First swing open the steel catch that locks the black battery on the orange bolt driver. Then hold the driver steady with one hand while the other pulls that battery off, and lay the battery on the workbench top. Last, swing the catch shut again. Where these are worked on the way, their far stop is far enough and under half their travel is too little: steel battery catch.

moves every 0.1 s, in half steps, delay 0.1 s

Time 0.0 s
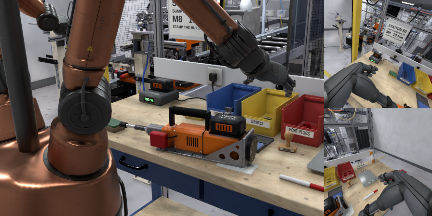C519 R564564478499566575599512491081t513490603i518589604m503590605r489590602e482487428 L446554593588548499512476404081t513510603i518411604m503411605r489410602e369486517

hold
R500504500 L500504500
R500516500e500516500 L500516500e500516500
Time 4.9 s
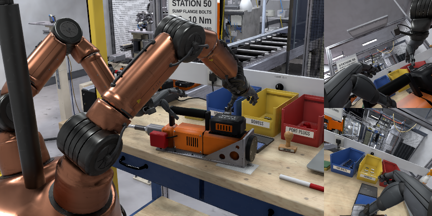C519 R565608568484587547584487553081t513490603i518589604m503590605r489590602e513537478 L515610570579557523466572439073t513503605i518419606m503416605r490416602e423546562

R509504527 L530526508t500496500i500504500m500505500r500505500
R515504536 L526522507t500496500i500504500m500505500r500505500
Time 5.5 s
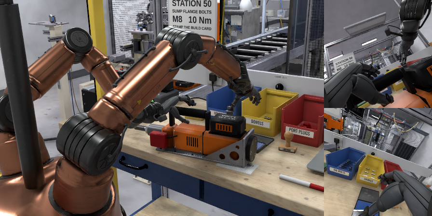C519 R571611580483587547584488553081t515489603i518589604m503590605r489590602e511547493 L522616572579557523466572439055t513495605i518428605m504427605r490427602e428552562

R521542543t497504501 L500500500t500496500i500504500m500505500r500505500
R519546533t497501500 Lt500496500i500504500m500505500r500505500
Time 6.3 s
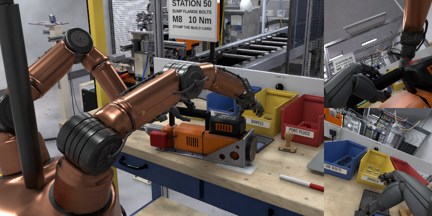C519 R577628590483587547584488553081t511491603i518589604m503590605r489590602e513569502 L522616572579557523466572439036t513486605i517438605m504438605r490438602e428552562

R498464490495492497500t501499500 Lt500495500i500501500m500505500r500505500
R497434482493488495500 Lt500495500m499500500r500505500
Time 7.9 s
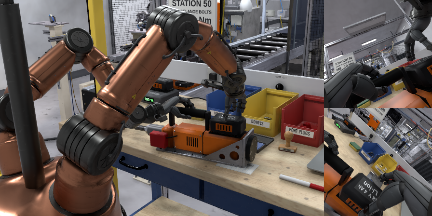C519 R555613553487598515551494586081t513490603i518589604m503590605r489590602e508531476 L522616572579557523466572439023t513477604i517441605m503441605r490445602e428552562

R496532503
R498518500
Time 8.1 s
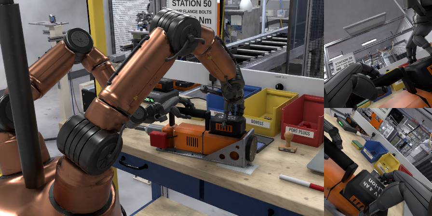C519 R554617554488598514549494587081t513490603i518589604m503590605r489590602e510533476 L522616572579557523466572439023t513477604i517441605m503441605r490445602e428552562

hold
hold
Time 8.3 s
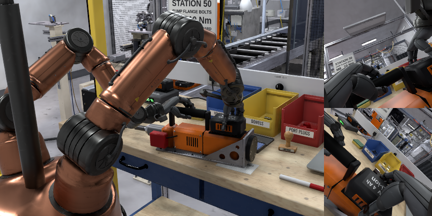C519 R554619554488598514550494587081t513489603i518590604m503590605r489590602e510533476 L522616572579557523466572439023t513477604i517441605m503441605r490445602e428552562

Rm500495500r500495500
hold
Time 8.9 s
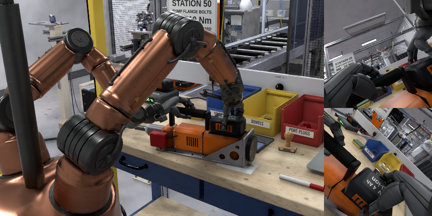C519 R554619554488598514550494587081t513489603i518590604m503581605r490581602e510533476 L522616572579557523466572440023t513477604i517441605m503441605r490445602e428552562

Rm500495500r500495500
Rm500495500r500495500
Rt500513503i500493502m500497500r500499500
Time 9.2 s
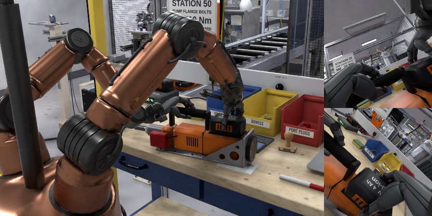C519 R554619554488598514550494587081t513489603i518589604m503579605r490579602e510533476 L522616572579557523466572440023t513477604i517441605m503441605r490445602e428552562

Rt500526504i500486504m500494500
Rt501537503i499481504m500491500r500498500
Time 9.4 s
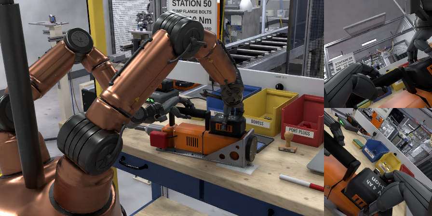C519 R554619554488598514549494587076t513494604i518586605m503579605r489579602e510533476 L522616572579557523466572440023t513477604i517441605m503441605r490445602e428552562

Rt501532502m500489499r500494500
Rt501532501i499477503m500485498r500492500
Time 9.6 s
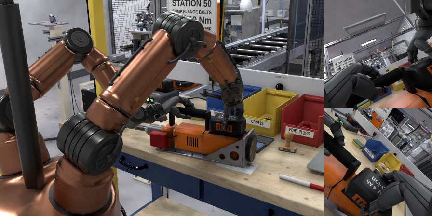C519 R554618554488598514549493587074t513497605i518587605m503579605r489579602e510533476 L522616572579557523466572440023t513477604i517441605m503441605r490445602e428552562

hold
Rt500531501r501492500
R500496500i500482502r501492500
R500486500
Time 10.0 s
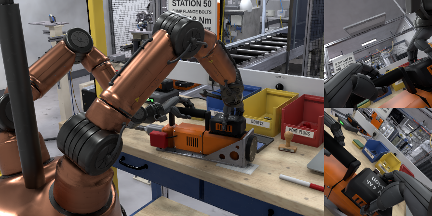C519 R554618554488598514549494587071t513497605i517582606m503578605r490579602e510533476 L522616572579557523466572440023t513477604i517441605m503441605r490445602e428552562

R500474500
R500464500
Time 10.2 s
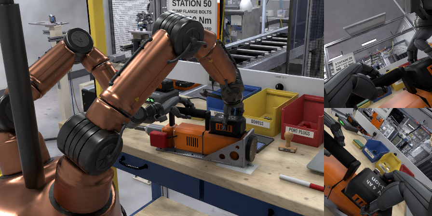C519 R554618554487598513549494587071t513497605i518582606m503578605r490579602e510532476 L522616572579557523466572439023t513477604i517441605m503442605r490445602e428552562

R500454500t501534500i499483502m500487499r500494500
R497456496
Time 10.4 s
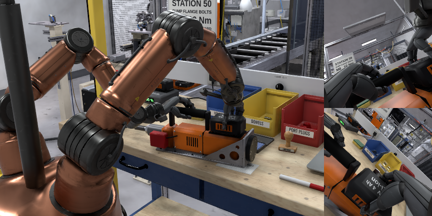C519 R554613554488598514550493586070t513497605i518582606m503578605r489579602e508531476 L522616572579557523466572440023t513477604i517441605m503442605r490445602e428552562

R498464498
R500462500
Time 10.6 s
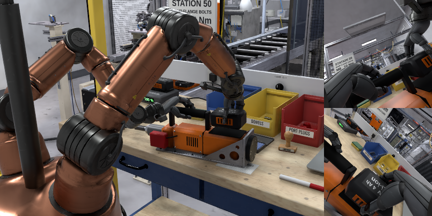C519 R554611554488598514550494587070t513498605i517582606m502579605r489579602e506529476 L522616572579557523466572440023t513477604i517441605m503442605r490445602e428552562

R498468500
hold
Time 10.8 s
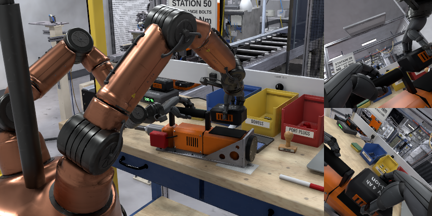C519 R554607554488598514550494587070t513498605i517583606m502579605r489579602e505528476 L522616572579557523466572440023t513477604i517441605m503442605r490445602e428552562

hold
hold
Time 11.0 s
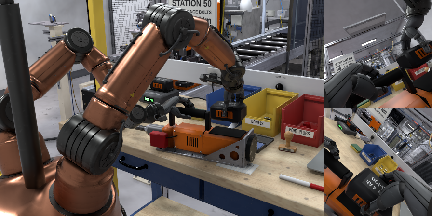C519 R554607554488598514550494587070t513498605i517583606m502579605r489579602e505528476 L522616572579557523466572440023t513477604i517441605m503442605r490445602e428552562

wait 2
R498494498t500532500i500481502
R497492496
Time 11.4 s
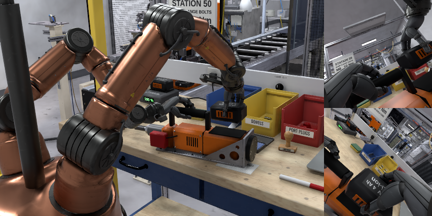C519 R554607554488598514550494587070t513498605i517583606m502579605r489579602e505528476 L522616572579557523466572440023t513477604i517441605m503442605r490445602e428552562

hold
hold
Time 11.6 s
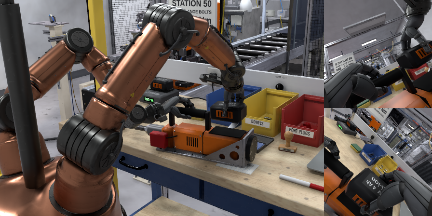C519 R554607554488598514550494587070t513498605i517582606m502579605r489579602e504528475 L522616572579557523466572440023t513477604i517441605m503442605r490445602e428552562

hold
R517494493500502500500
R540494486500506500500
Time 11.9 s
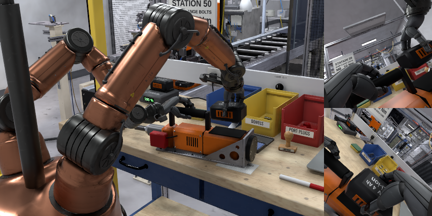C519 R554607554488598514550494587070t513498605i517582606m502579605r489579602e505528475 L522616572579557523466572440023t513477604i517441605m503442605r490445602e428552562

R565494479500510500500
R581494476500510500500
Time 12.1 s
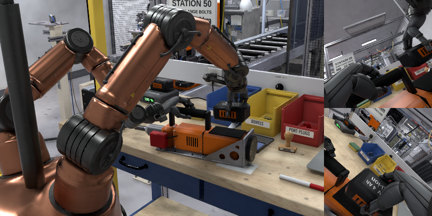C519 R560606552488598514552494585070t513498605i517582606m502579605r489579602e507530476 L522616572579557523466572440023t513477604i517441605m503442605r490445602e428552562

R590492472500512500500
R594494471502514498500e529538515
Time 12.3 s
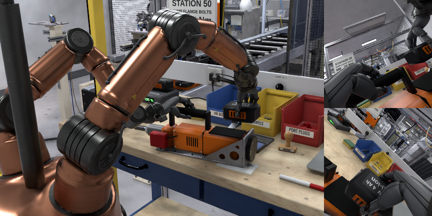C519 R570606550488598514556495583070t513498605i517582606m502579605r489579602e511534477 L522616572579557523466572440023t513477604i517441605m503442605r490445602e428552562

R592498472502514498500t499532500m501487498
R587508475500514500500
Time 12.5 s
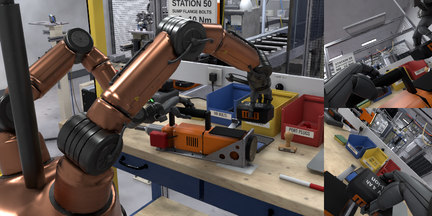C519 R583607546490598515561494579070t513498605i517582606m503579605r489579602e514539479 L522616572579557523466572440023t513477604i517441605m503442605r490445602e428552562

R577528477500512500500
R563548479502512500500
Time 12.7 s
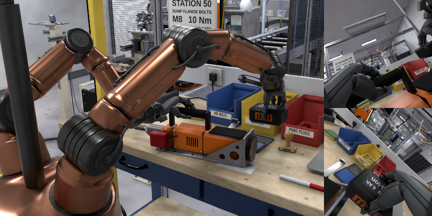C519 R590608544490598515564495576070t512498605i518582606m503579605r489579602e519545480 L522616572579557523466572440023t513477604i517441605m503442605r490445602e428552562

R540564486502510500500
R521574492500506498500
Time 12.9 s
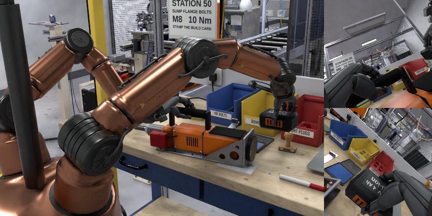C519 R597615542491598516568494573070t512498605i518582606m503579605r489579602e522552480 L522616572579557523466572440023t513477604i517441605m503442605r490445602e428552562

R507578496500504498500
R500576498
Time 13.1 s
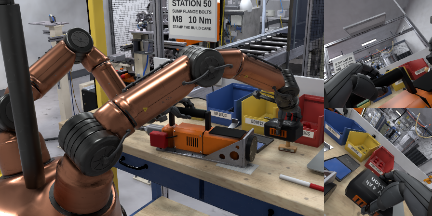C519 R598626542491598516569494572070t512498605i518582606m503579605r489579602e524556481 L522616572579557523466572440023t513477604i517441605m503442605r490445602e428552562

R497572496500502500500
R497562496
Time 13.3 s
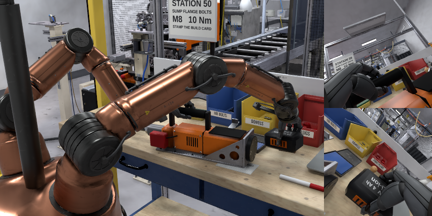C519 R598635542491598516570494572070t512498605i518582606m503579605r489579602e526561481 L522616572579557523466572440023t513477604i517441605m503442605r490445602e428552562

R498544498500502500500
R498528498
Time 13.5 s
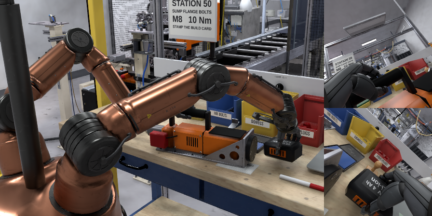C519 R598640541491598516570495571070t512498605i518582606m503579605r489579602e528564481 L522616572579557523466572440023t513477604i517441605m503442605r490445602e428552562

R498516500
R498512498
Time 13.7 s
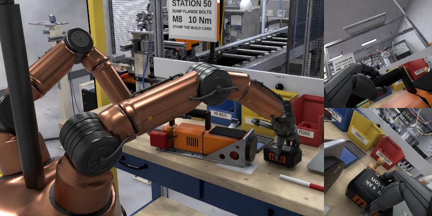C519 R598643542491598516570494571070t512498605i518582606m503579605r489579602e528566481 L522616572579557523466572440023t513477604i517441605m503442605r490445602e428552562

R498504498
Rt501532500r501493501
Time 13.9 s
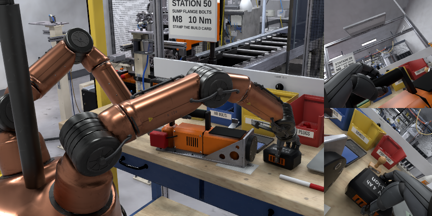C519 R598644542492598517570494571070t512498605i517582606m503579605r489579602e528566480 L522616572579557523466572440023t513477604i517441605m503442605r490445602e428552562

R498500498
hold
R498504498t501524501i499486502m500490499r501496500 Lt503477492i500515496m501508498r500504499
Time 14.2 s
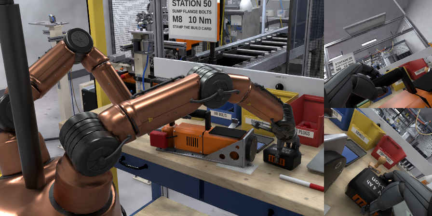C519 R598644542492598517570494571070t512498605i517583606m503579605r490580602e528566480 L522616572579557523466572440024t513477604i517441605m503441606r489445602e428552562

R498502498t500508501i500495501m500496500r500499500 L498496498t501492498i500505499m500503499r500501500
R498498498t500499500i500501500m500501500r500501500 L498494498t500501500i500499500m500499500r500499500
R498492498t500497500i500502500m500503500r500503500 L498492498t500503500i500497500m500497500r500497500
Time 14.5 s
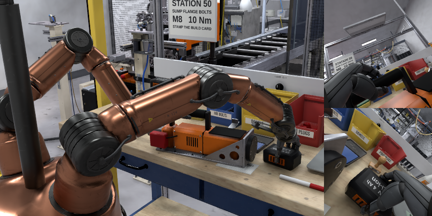C519 R598644541491598516570494571075t512496605i517585605m503580605r490581602e528566480 L522616572579557522466572439027t512480605i517440606m503440606r489444603e428552562

R498484498t500496500i500503500m500505500r500504500 L493488497t500504500i500495500m500495500r500495500
R500466498t500496499i500502500m500510500r500507500 L480482494t500517499i500484499m500485499r500485500
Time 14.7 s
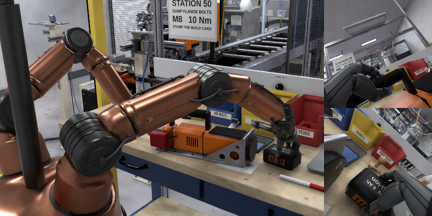C519 R598643541491598516570494571080t512493604i517588605m503582605r490583602e528565481 L522615572579557522466572439031t512481605i517438606m503438606r489442603e428551562

R501450496502502500500t500496499m500508500r500506500 L468478492t500528499i500475500m500476500r500477500
R502428498502506502500i500502499m500504500r500505500 L461472489m500479500r500478500
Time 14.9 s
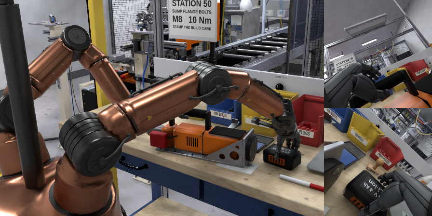C519 R599636541492598517571494570081t512490603i517588605m503590605r490588602e527562480 L517612571579557523466572439070t512501605i517418606m503421606r489424603e425548562

R500414508505510505500 L459462488t500515498m501485500r500484499
R488428543512522510500 L459450490i500496499r500491499
